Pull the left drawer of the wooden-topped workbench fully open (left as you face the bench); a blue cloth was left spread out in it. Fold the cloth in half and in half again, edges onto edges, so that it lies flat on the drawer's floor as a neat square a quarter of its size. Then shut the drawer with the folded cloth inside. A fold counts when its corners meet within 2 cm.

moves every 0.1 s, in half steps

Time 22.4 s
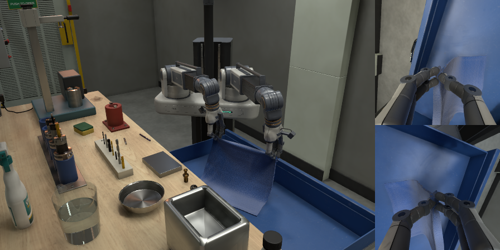C524 R531657573515598516566478572000t500488645i512503646m488502646e515602587 L582657526515598516434522428000t500510645i512496646m488496645e573601541

R501458519 L493458508505504496500
R502474513504502498500 L497474505504504498500
R502486508 L498486503
L499492502
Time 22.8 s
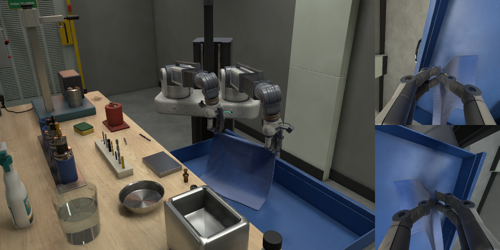C524 R531652575517597518567476570000t500488645i512503646m488502646e514597588 L582652527517597518433524430000t500510645i512496646m488496645e571596541

hold
hold
hold
hold
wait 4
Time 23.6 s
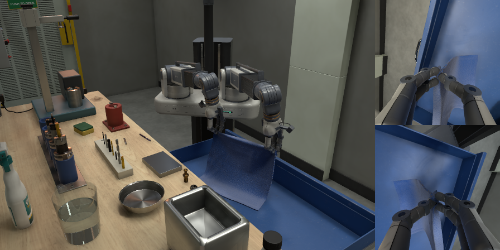C524 R531652575517597518567476570000t500488645i512503646m488502646e514597588 L582652527517597518433524430000t500510645i512496646m488496645e571596541

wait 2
R500504504 L501504505
R500514507 L502514508
R502530508501500498500 L506528510498500499500
R502542508504500498500 L507540511499498497500
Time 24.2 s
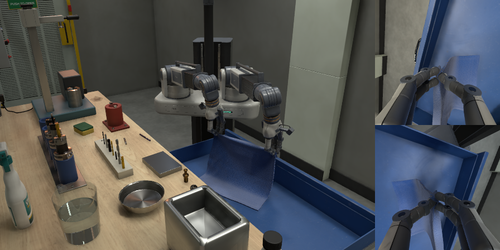C524 R532656576517597518567475570000t500488645i512503646m488502646e514600589 L582656528517597517433524430000t500510645i512496646m488496645e571599542

R499556506505500496500 L505554512498498496500
R494564503505500496500 L502562508
R488566497505498496500 L496566502498500496500
R484564488 L490566494498498496500
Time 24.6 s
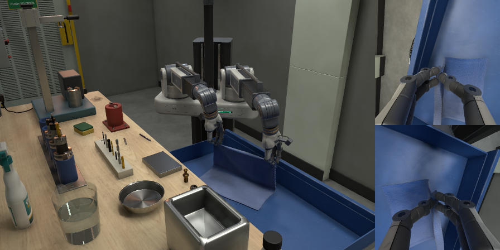C524 R531669576520596522565470570000t500488645i512503646m488502646e512612587 L583669529519597516434525429000t500510645i512496646m488496645e571610544

R477562480502500497500 L480564486498498496500
R472558477503500495500 L475560479
R469554470505500496500 L472556472498500496500
R466552467504500498500 L470552469
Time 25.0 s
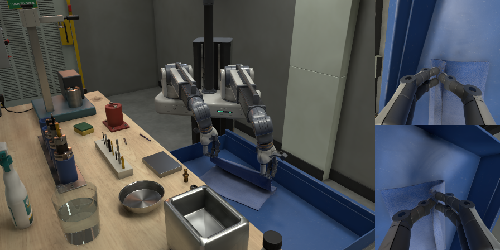C524 R526682571523594525564466569000t500488645i512503646m488502646e507623580 L578682525521596516435526428000t500510645i512496646m488496645e566622540

R464548466504498498500 L467548465497498498500
R464544466502498497500 L467542465497498498500
R468536468502500497500 L468536468
R472530472 L473530471497500498500
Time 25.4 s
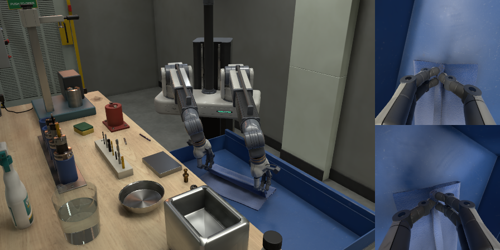C524 R519692563525593527563463569000t500488645i512503646m488502647e500632571 L571692517523596515436526427000t500510645i512496646m488496645e559630533

R477522480501500498500m500474484 L480522479
R485516487 L486514488
R491508492 L492508493500500500500
R495504497499500502500 L496504495
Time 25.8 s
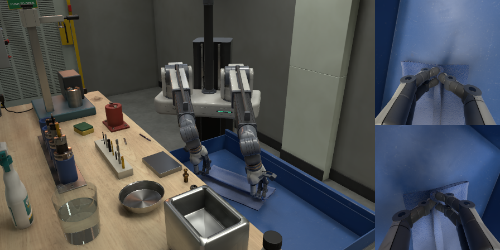C524 R515696559526592528562462569000t500488645i512503646m488502647e497636567 L568697514523596514437526427000t500510645i512496646m488496645e556634530

hold
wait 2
Rt500528484i500482489m500478487 Lt500473483i500522487m500519489
Rt500512493i500497496m500496495 Lt500490493i500505495m500503496
Rt500492499i500516500m500517499 Lt500509500i500485500m500485501
